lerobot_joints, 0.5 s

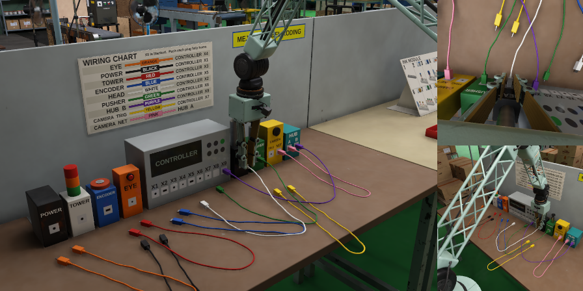R joints 84 50 99 0 29 7, 118 -822 925, 0 -5 -100, 100 0 0, 23. Torso joints 230. Base. Camera 1041 233 1540, -56 -74 -37, -79 61 -2
{"j1.pos": 83.8, "j2.pos": 50.0, "j3.pos": 98.6, "j4.pos": -0.5, "j5.pos": 28.5, "j6.pos": 6.7, "grip.pos": 13, "t1.pos": 229.9, "forward.pos": 0.0, "left.pos": 0.0, "turn_left.pos": 0.0}

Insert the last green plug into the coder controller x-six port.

{"j1.pos": 78.4, "j2.pos": 47.1, "j3.pos": 100.6, "j4.pos": -2.5, "j5.pos": 27.8, "j6.pos": 16.3, "grip.pos": 15, "t1.pos": 230.0, "forward.pos": -0.2, "left.pos": 0.0, "turn_left.pos": 0.0}
